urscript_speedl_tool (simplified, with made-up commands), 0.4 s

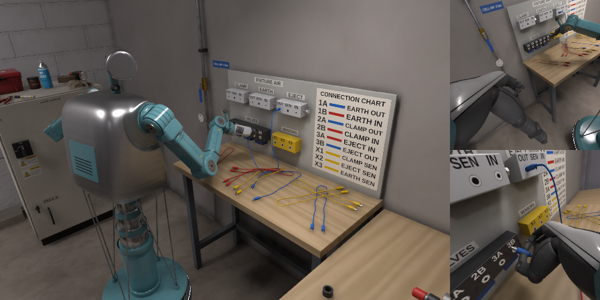R 98 623 1578, 36 55 75, 88 6 -46, 1, tips 18 34 106, 19 56 108, 7 45 63. L -616 559 1688, 21 91 -36, -87 0 -50, 96, tips 15 12 123, 21 -106 124, 4 -106 125. Base. Camera 790, -2 41 91, 100 6 0

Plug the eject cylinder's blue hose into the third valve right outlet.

right: speedl(in_tool([-0.030, 0.022, 0.030, -0.34, -0.38, 0.35]), a=5)
right: rq_move(255)
right: set_thumb([-0.002, -0.012, 0.006])
right: set_index([-0.003, 0.010, 0.006])
right: set_middle([0.000, 0.000, 0.000])
left: speedl(in_tool([0.000, 0.000, 0.000, 0.00, 0.00, 0.00]), a=5)
left: rq_move(0)
left: set_thumb([0.000, 0.000, 0.000])
left: set_index([0.000, 0.000, 0.000])
left: set_middle([0.000, 0.000, 0.000])
set_base([0.000, 0.000, 0.000])
